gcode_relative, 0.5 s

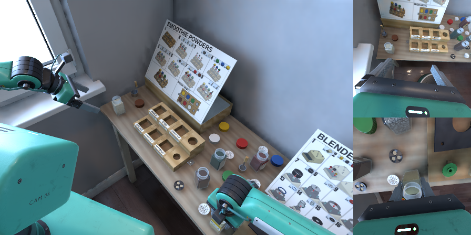R 343 -282 857, 0 0 -100, -44 -90 0, 46. L 490 261 1067, 50 -37 -79, -60 -80 0, 110. Base. Camera 64 -219 1624, 62 22 -75, 36 -93 2

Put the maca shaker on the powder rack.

T1 G91 G1 X1.0 Y0.0 Z8.7 A0.0 B0.1 C0.0 S39.1
